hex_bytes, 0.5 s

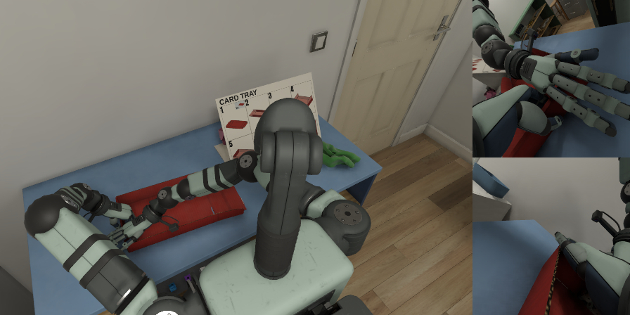R -331 909 498, -25 90 -35, -83 -39 -40, 26, tips 48 86 63, 23 120 81, 4 129 86, -15 124 79. L -365 890 563, -10 99 -3, -95 -10 -30, 7, tips 13 -30 103, 18 -49 105, 3 -49 105, -11 -47 102. Base. Camera 911, 0 71 71, 100 0 0

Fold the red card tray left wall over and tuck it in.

85782E8086908C27CCB017E4803806800800800800800800800800800800800800800800800FFF7FE79E7CE7FD85F7D780683B7E480C82A7E9800800800
